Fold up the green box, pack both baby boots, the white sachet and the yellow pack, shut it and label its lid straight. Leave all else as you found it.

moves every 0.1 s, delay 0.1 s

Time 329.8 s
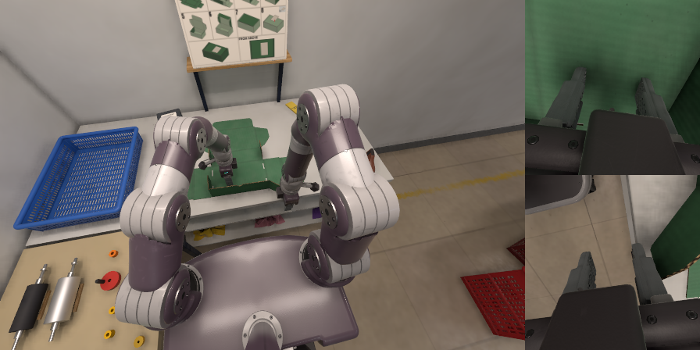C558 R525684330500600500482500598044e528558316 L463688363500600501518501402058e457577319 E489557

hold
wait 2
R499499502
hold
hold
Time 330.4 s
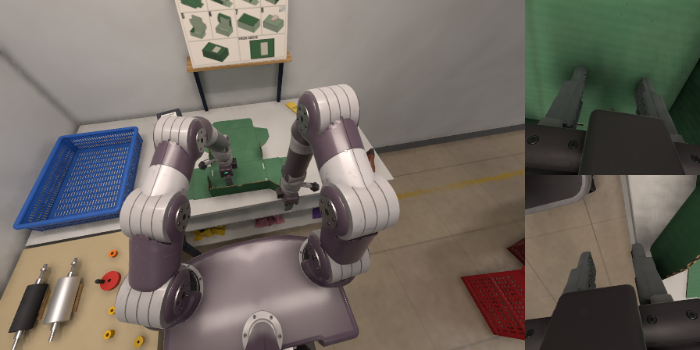C558 R525683330500600500482500598044e528558316 L463688363500600501518501402058e457577319 E489557

R500500501
hold
R502503508
R504507521500499500500
R504508532500499500518
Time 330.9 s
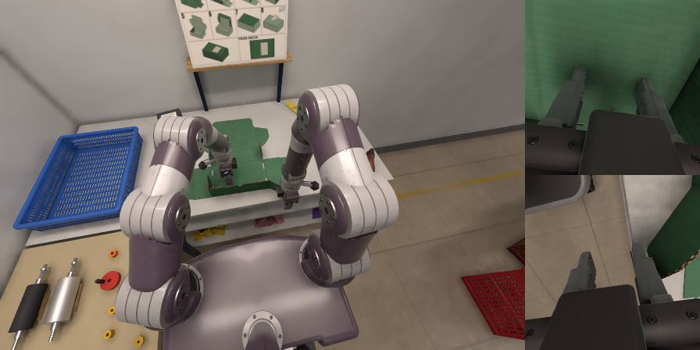C558 R526684332500600500482500598044e529558317 L463688363500600501518501402058e457577319 E489557

R502504535
R497501531500500500521
R491500526
R485500521
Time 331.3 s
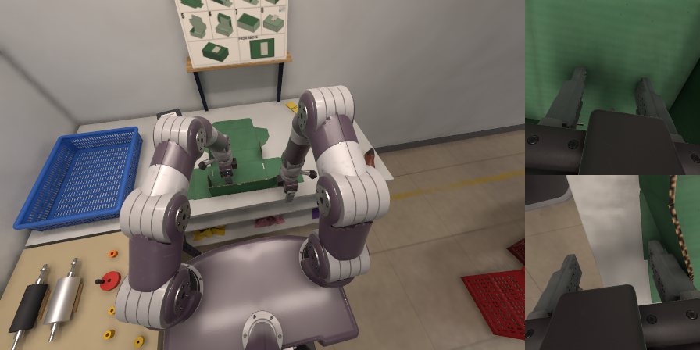C558 R525686345500600500481500598078e530563323 L463688363500600501518501402058e457577319 E489557

R481499518
R477500515
R472500514
R469500509500500500492
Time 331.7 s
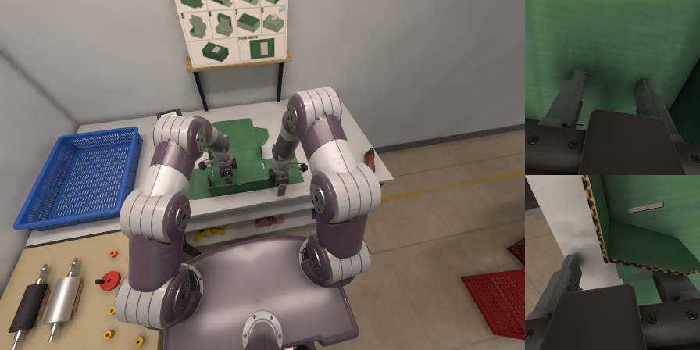C558 R517686352500600500481500598078e525565325 L463688363500600501518501402058e457577319 E489557

R467499502
R470500497500500501488
R478500496
R485500495500500501486
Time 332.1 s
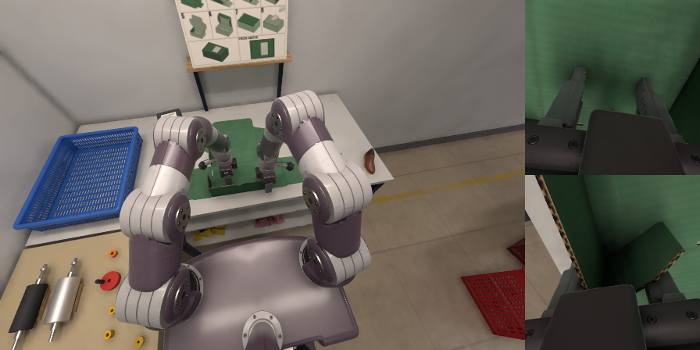C558 R504686353500600500481500598058e518567324 L463688363500600501518501402058e457577319 E489557

R489500496
R493500497500500500486
R495500499
hold
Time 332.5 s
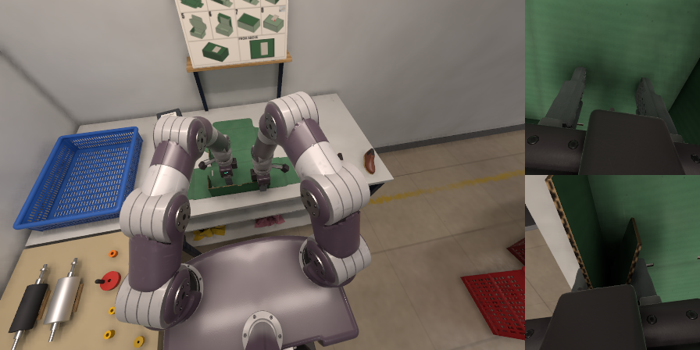C558 R500686351500600500482500598030e514567322 L463688363500600501518501402058e457577319 E489557

hold
hold
R500501500500500500490
R500501500500500500490
R500500501500500500497
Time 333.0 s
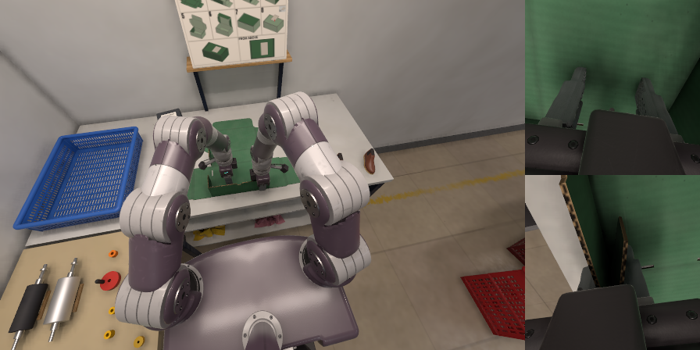C558 R500686351500600500482500598021e514567322 L463688363500600501518501402058e457577319 E489557

R500500501
hold
hold
R500500501500500500515
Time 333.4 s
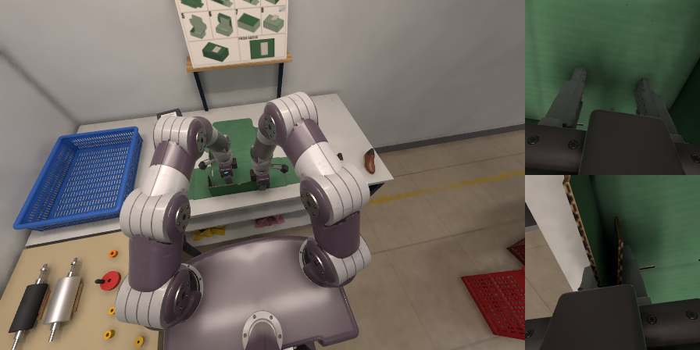C558 R500686351500600500482500598019e514567322 L463688363500600501518501402058e457577319 E489557

hold
hold
hold
R500500500500500500518
